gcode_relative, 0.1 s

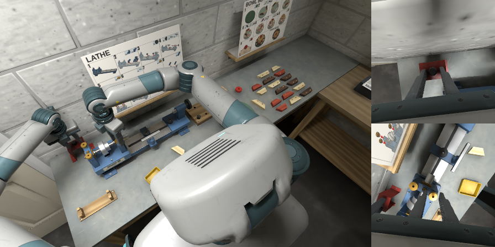R 559 79 197, 0 0 -100, -94 -34 0, 35. L 724 259 107, 21 0 -98, 3 -100 0, 41. Base. Camera 49 83 926, 47 -34 -82, -57 -82 1

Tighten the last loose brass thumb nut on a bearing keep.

T1 G91 G1 X-0.2 Y0.0 Z0.4 A-0.1 B0.0 C11.3 S35.4
